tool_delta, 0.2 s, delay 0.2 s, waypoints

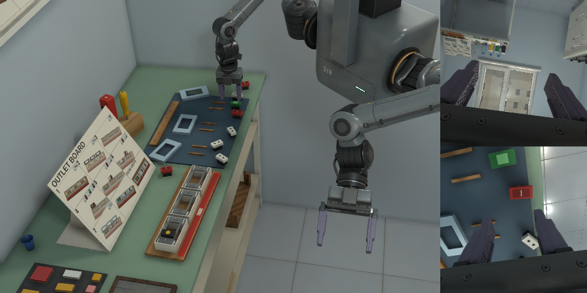R -45 1282 1934, 0 100 0, 97 0 -24, 57. L 204 983 879, -22 50 -84, 97 0 -26, 94. Base. Camera 1403, -4 62 78, 100 7 0

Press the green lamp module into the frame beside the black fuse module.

R575498537499501504500 L500499500500501500500 B500500500
